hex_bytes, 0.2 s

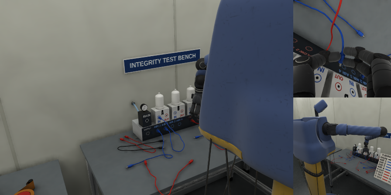R 301 671 1504, -10 99 5, -52 -1 -86, 4, tips 0 -15 159, 15 12 159, -15 13 160. Base. Camera 799, -2 32 95, 100 6 0

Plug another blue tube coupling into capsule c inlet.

7D076A6FA84E81BB36FFF800800800800800800800800800800800800
